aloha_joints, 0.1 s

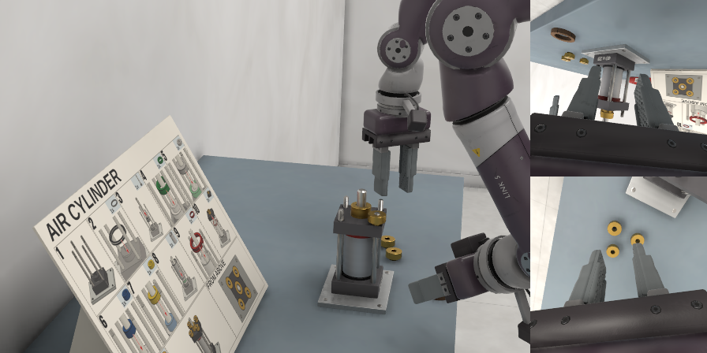R joints -7 40 35 80 1 25 53, 464 -134 131, -1 1 -100, 73 68 0, 35. L joints 4 52 64 95 -32 -80 -20, 350 90 80, 66 -48 -58, 59 81 0, 42. Torso joints 888. Base. Camera 173 1162 633, 34 -87 -35, -93 -37 1
[0.063, 0.901, 1.121, 1.663, -0.560, -1.401, -0.341, 0.45, -0.130, 0.706, 0.610, 1.403, 0.023, 0.430, 0.929, 0.37, 0.888, 0.000, 0.000, 0.000]

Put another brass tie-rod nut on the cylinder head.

[0.063, 0.901, 1.121, 1.663, -0.560, -1.402, -0.342, 0.45, -0.112, 0.855, 0.628, 1.307, 0.011, 0.356, 0.736, 0.37, 0.888, 0.000, 0.000, 0.000]
